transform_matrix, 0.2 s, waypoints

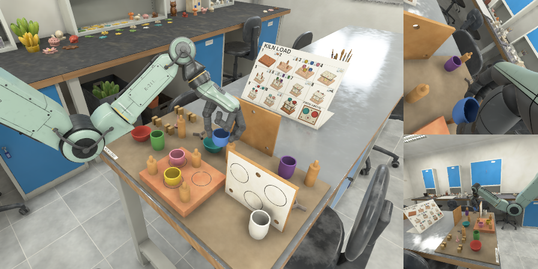R 651 -179 194, -17 -14 -98, 60 -80 1, 45, tips 20 23 148, 31 87 150, 9 87 150, -13 50 68. Base. Camera 215 -606 645, 51 61 -60, 77 -64 0
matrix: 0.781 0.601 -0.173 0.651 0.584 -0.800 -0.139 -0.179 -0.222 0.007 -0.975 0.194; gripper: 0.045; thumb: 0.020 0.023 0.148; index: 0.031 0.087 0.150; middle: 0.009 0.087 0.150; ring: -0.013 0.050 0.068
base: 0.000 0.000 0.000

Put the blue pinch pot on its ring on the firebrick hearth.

matrix: 0.762 0.618 -0.193 0.610 0.599 -0.786 -0.154 -0.173 -0.247 0.002 -0.969 0.202; gripper: 0.030; thumb: 0.021 0.034 0.147; index: 0.030 0.080 0.149; middle: 0.008 0.082 0.149; ring: -0.013 0.052 0.067
